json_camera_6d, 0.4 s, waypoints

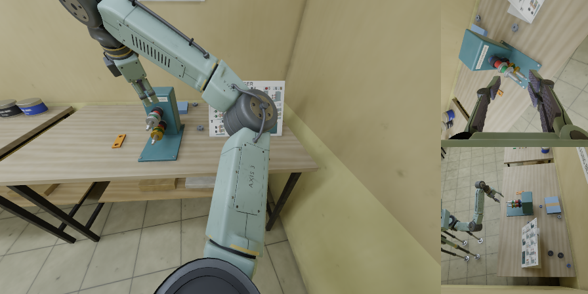R -243 -178 485, -6 34 94, 52 81 -27, 54. Base. Head -12 40. Camera 505, 0 -77 -64
{"arm": {"position": [-0.243, -0.178, 0.485], "rotation": [0.851, -0.474, 0.227, 0.523, 0.810, -0.266], "gripper": 0.054}, "base": [0.000, 0.000, 0.000], "head": [-0.202, 0.700]}

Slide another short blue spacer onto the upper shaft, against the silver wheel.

{"arm": {"position": [-0.243, -0.177, 0.485], "rotation": [0.850, -0.475, 0.227, 0.523, 0.810, -0.266], "gripper": 0.054}, "base": [0.089, -0.015, 0.000], "head": [-0.201, 0.700]}
